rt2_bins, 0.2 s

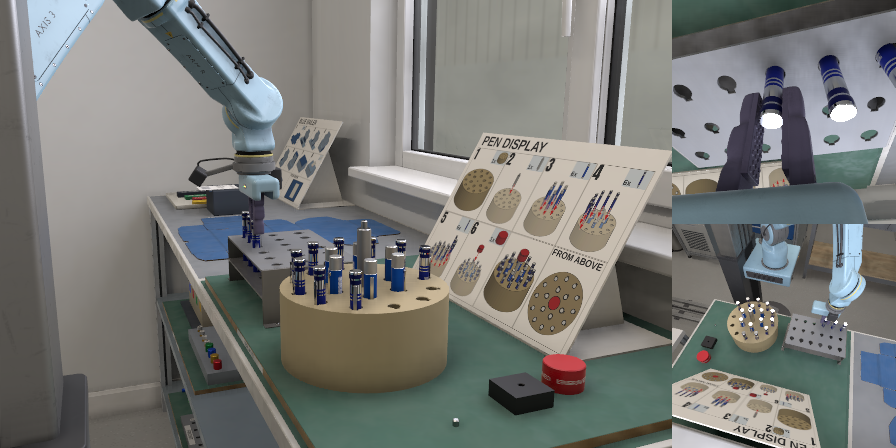R 402 -413 134, 0 0 -100, 100 0 0, 14. Camera -627 -163 350, 92 -35 -20, -36 -93 0

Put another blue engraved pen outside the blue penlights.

0 128 128 131 128 128 128 223
